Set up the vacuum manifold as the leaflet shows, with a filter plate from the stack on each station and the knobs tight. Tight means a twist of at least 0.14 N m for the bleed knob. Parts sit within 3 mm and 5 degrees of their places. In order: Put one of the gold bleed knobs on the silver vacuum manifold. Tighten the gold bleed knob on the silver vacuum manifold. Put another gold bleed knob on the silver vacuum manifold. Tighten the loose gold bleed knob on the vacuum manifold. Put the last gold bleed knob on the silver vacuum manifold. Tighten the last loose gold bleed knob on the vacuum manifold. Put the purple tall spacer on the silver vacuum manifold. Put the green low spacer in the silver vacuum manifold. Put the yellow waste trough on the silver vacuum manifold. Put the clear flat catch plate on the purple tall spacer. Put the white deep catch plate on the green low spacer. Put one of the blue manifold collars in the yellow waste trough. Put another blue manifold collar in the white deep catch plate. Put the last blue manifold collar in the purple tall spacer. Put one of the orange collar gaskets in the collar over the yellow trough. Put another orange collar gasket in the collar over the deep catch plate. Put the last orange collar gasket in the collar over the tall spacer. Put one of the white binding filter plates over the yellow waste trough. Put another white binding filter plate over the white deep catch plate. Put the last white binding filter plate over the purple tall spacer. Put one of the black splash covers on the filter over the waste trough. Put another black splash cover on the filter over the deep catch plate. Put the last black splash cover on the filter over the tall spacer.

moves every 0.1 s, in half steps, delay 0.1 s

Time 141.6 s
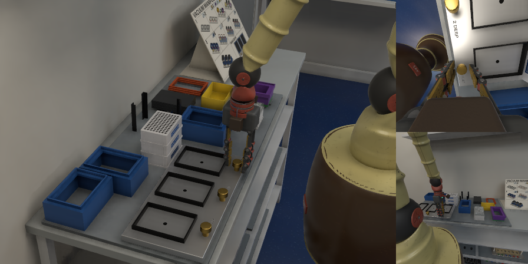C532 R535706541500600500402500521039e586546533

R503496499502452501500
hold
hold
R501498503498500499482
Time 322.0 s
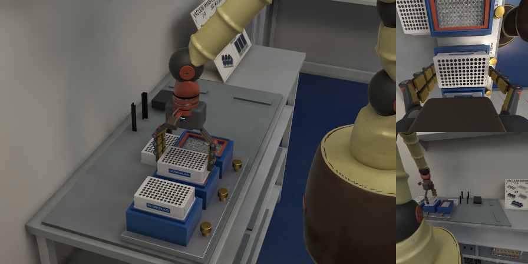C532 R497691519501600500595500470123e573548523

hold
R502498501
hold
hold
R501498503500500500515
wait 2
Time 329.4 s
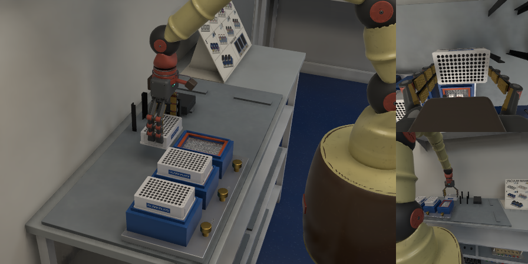C532 R482692564499600501533499594123e562556543

R523434486500534500500
R529456482498546499500
R538482479498558499500
R542496476498568499500
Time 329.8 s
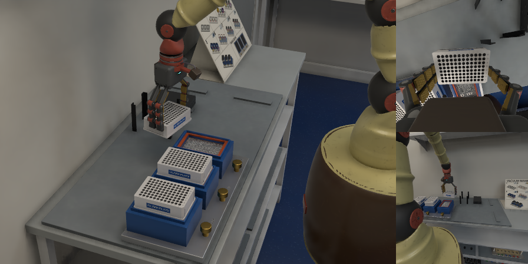C532 R486683561499600501560500580123e570550541

R550504471500578500500
R552502468500584500500
R554500467500586500500
R555500470498586499500
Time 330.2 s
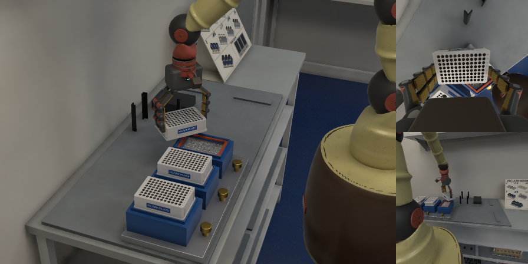C532 R496684555499600501594500534123e576547537

R549502473498578499500
R540504475498568499500
R532504477500554500500
R526502483500544500500
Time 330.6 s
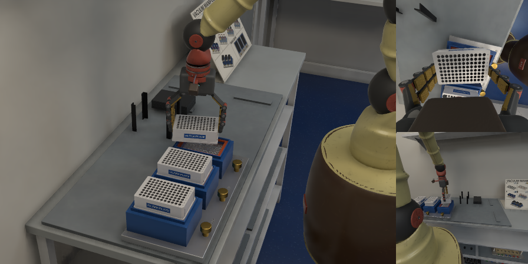C532 R504685551500600501599500485123e582544535

R521504489500530500500
R515506495500518500500
R508508498500508500500
R504508500
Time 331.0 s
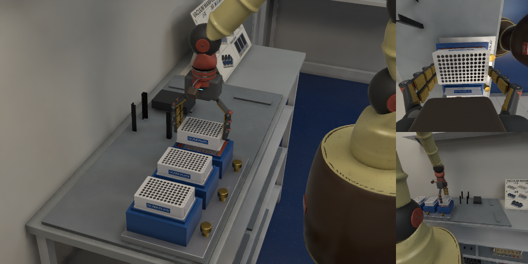C532 R507687549500600501595500470123e583544534

R503506499
hold
hold
hold
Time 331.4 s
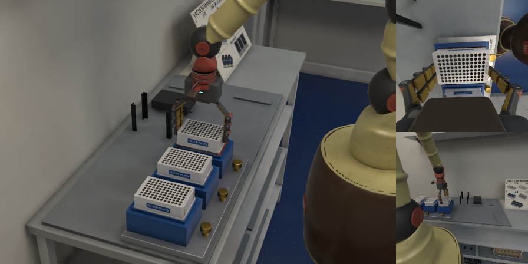C532 R507688549500600501595500470123e582545534

hold
R503500502
R503506502499502502500
R504510500
R504508500
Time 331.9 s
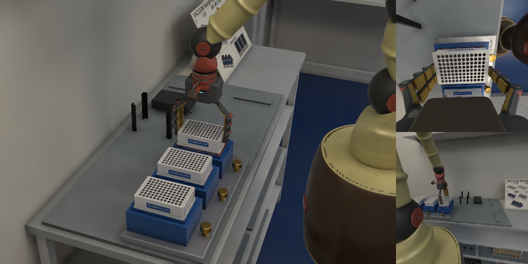C532 R508689549500600501595501469123e581545534

R502506501
R502504501
hold
Re485500502
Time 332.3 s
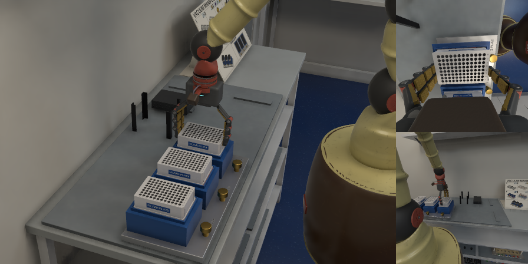C532 R508691549500600501595500469123e581546535

hold
hold
hold
R502498501500500500514
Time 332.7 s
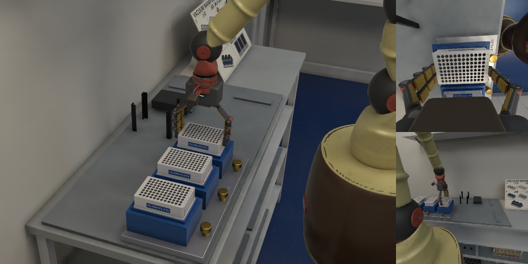C532 R508691549500600500595501469123e580545535

hold
hold
hold
hold
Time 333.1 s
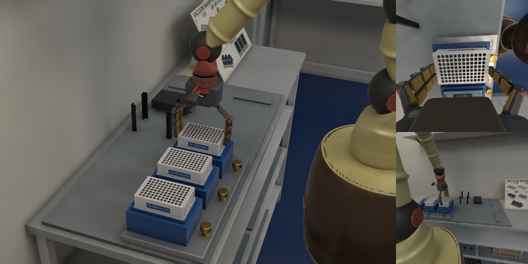C532 R508691549500600501595500469132e580545535

hold
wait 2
R502490501
R503482502
R501466505500498500500
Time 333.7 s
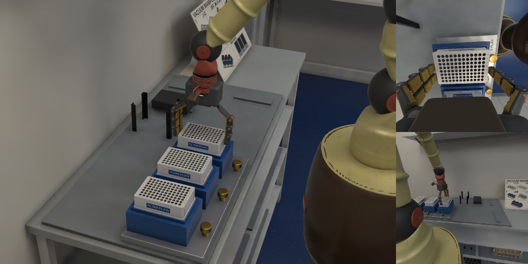C532 R508690549500600501595501469132e581545535

R500452512500494500500
R495442520500490500500
R495442527498486499474
R494454538498482499500
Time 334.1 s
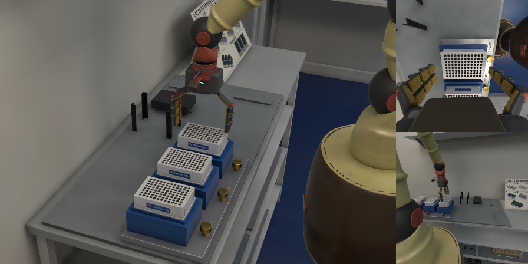C532 R507680552500600500597500475132e586541535

R491468546500478500500
R490488555500474500500
R486500562500470500500
R483510571502466501500
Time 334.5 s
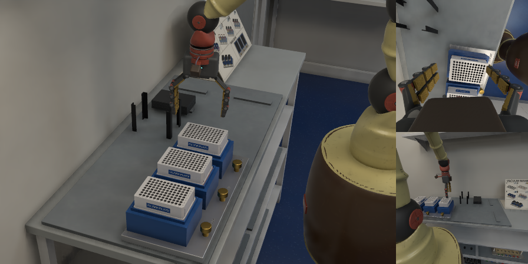C532 R504677563500600499600500493116e585542539

R478510580502462501500
R479510585502460501500
R481510586502460501500
R482510585502460501500
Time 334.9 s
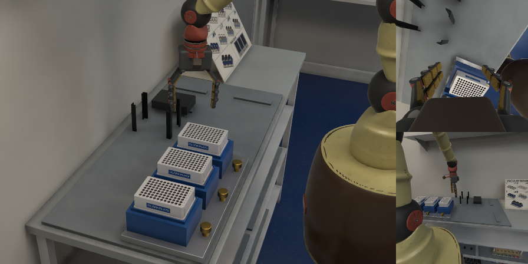C532 R500679579500600499598501521106e578546547

R480510584502460501500
R480510584502460501500
R481512582502458501500
R481512582502458501500
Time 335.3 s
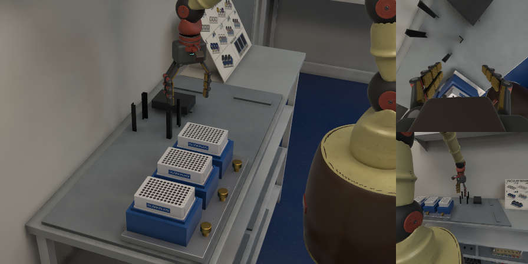C532 R495682596500600499588501548106e572551556

R480512581502460501500
R477512582502460501500
R477510582503460502500
R478510580503460502500
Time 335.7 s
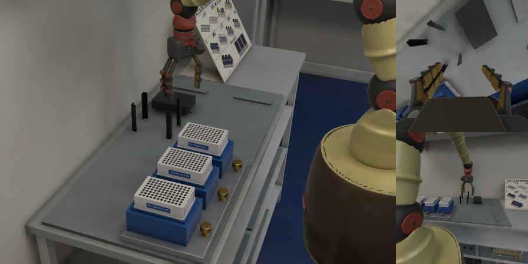C532 R491685613500600499570501571106e567559566

R482508578502460501500
R483510571502462501500
R482516566502466501500
R485526556502470501500
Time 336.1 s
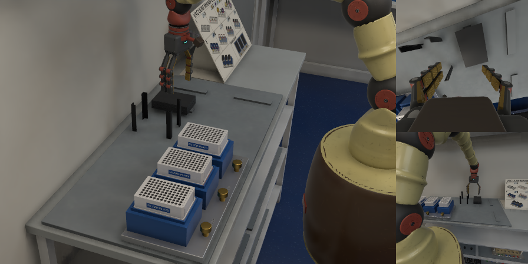C532 R487689628500600498549501587106e562567575

R487532548502474501500
R491540539502480501500
R492544533502484501500
R495542525502488501500
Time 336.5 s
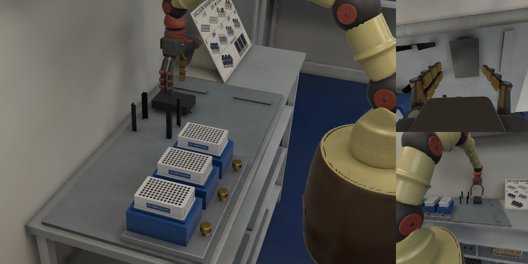C532 R485697637500600498534501594106e558576581

R495536516502492501500
R499524506
R503514499502498501500
R503502499
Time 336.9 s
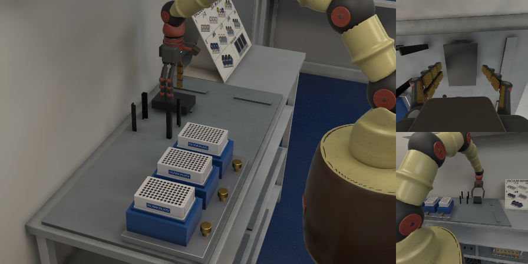C532 R484703639500600499531501595106e556580584

hold
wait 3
R502496497
hold
R501496494
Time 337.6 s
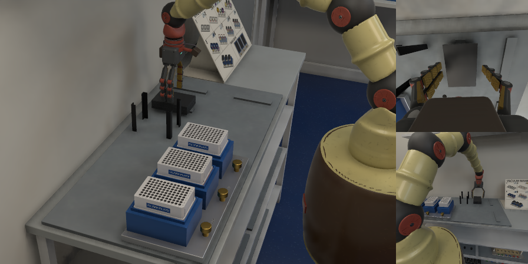C532 R484704639500600499530501595106e556580584

R502494492
hold
hold
hold
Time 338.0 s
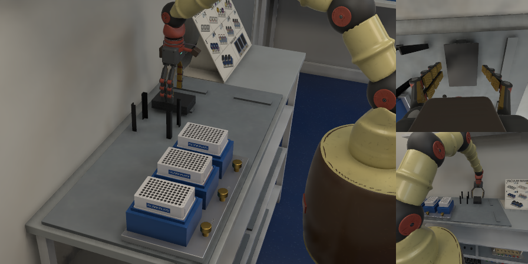C532 R484703639500600499530501595106e556580583

R503498499
R503500499
R504506498503500499500
R505512496
R506512494
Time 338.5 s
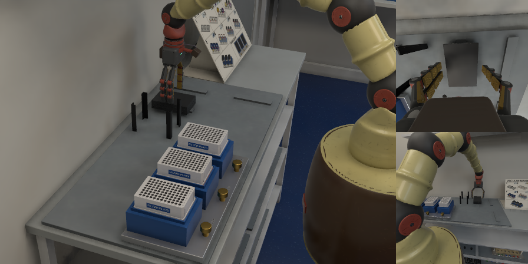C532 R484705639500600500530500595106e555580583

R504508498
hold
hold
R502496497500500500476
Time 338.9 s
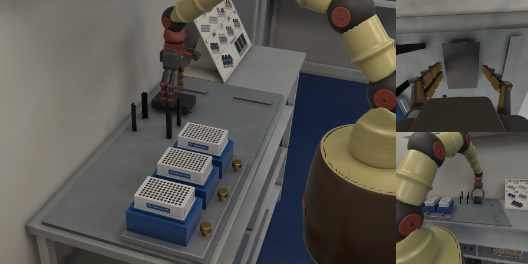C532 R484707639500600500530500595106e555581584

hold
R502496497
hold
hold
hold
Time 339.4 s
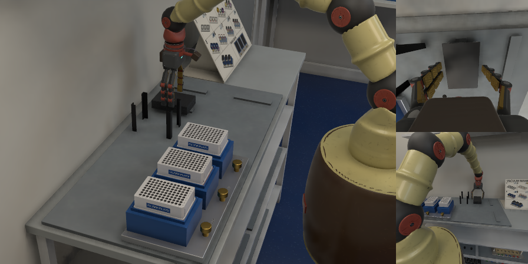C532 R484707639500600500530500595100e555581583

hold
hold
hold
hold
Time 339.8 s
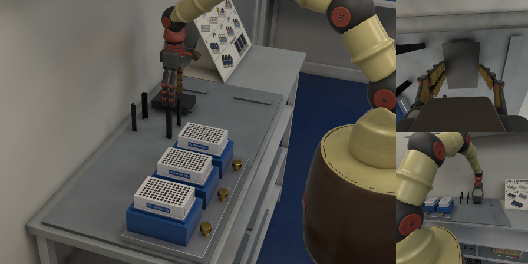C532 R484707639500600500530500595089e555581583

R504494498500500500504
R504488498
R504480498
R503472499
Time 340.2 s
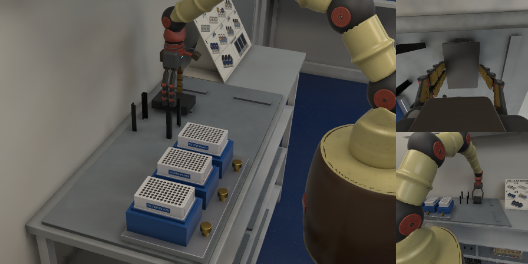C532 R485706639501600500530500595089e556580583

R503470499
R501472498
R502478497
R502486497
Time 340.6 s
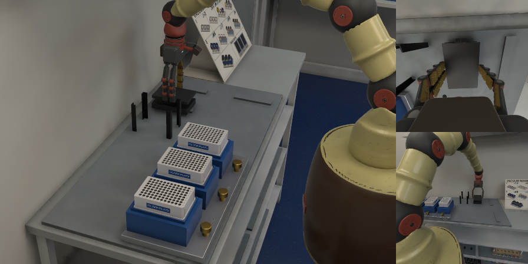C532 R485701639500600500530500595089e557578582

R502492497
hold
hold
R501482494
R502466485
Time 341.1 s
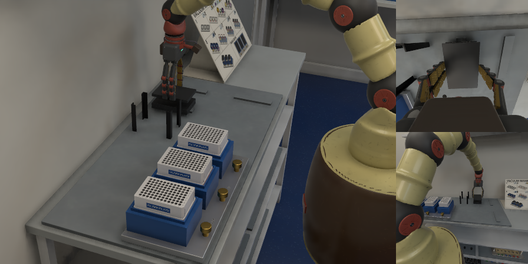C532 R485700639501600500530500595089e557577582

R502438469
R504420454498500499500
R505414438
R503426425
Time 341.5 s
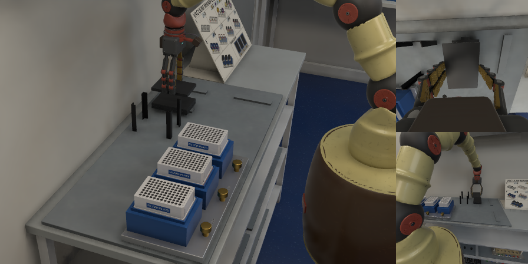C532 R485688632500600500530500595089e561567575

R502450408498500499500
R503472397
R506490389497500498500
R505494386
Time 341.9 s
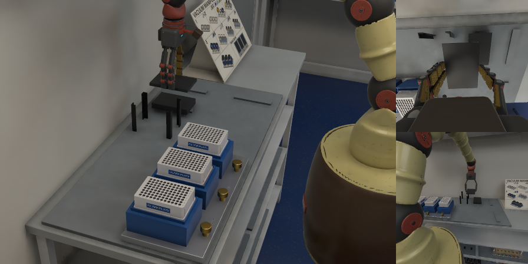C532 R485680613501600500530500595089e564559564

R504496384
R503496383497500501500
R503494383
R503494385496500500500
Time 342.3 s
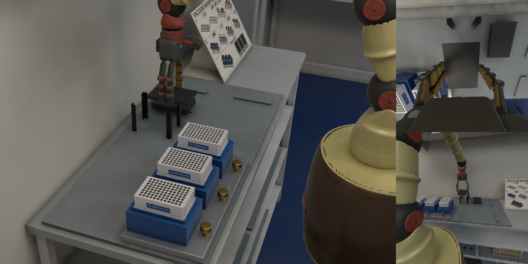C532 R485679590501600499531501595089e567553553

R505496386
R504496388
R503494385
R503492385
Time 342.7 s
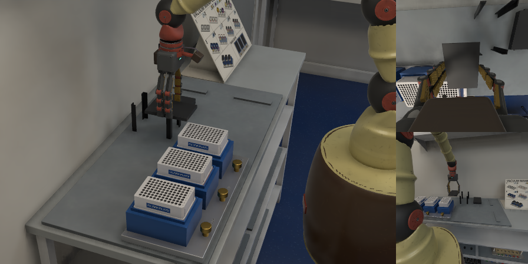C532 R485679567501600498531502595089e569550543

R503496385496500500500
R504498388
R505500386
R503496385
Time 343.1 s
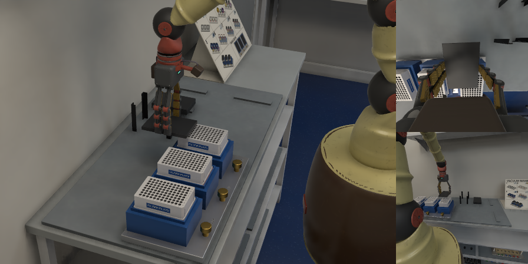C532 R486679544501600497531503595089e571548533

R503494385
R503494390496500500500
R503496390
R501496389
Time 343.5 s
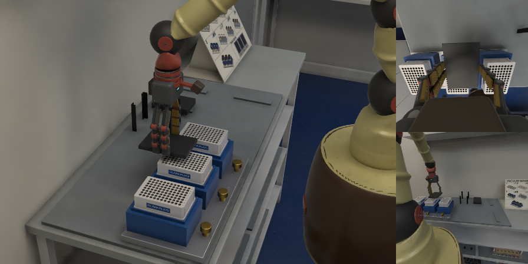C532 R486679521502600496531503595089e571548524

R503496390
R503494397
R503494409496500500500
R503492420
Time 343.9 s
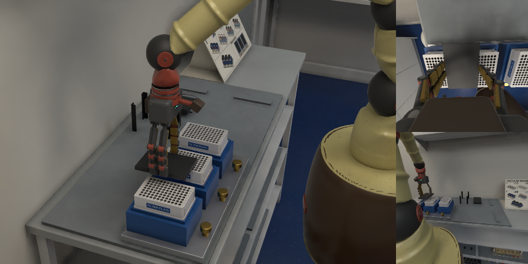C532 R486679499502600496531503595089e571548516

R503494437
R502494450
R502500469
R503506483
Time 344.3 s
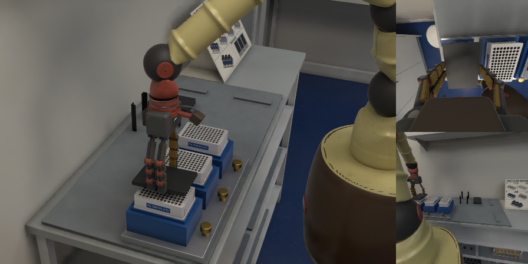C532 R486678486502600494531505595089e570549512

R503510495
R501508498
hold
hold
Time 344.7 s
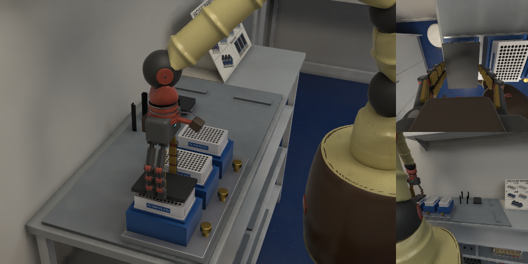C532 R486680484502600494531505595089e569550511

hold
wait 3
R502496504
R503496507
R502496508
